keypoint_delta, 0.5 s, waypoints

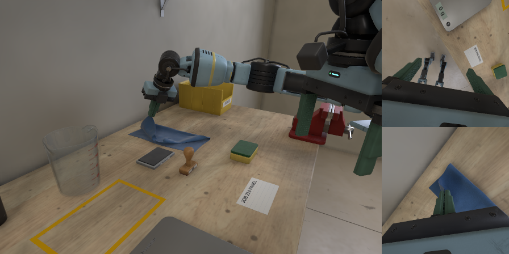R -139 318 863, -35 91 22, 86 22 46, 1. L 212 165 327, 0 100 0, -26 0 97, 110. Camera 403, 1 40 92, 100 -2 0

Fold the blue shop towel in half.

R485544481465474520452471523 L500500500
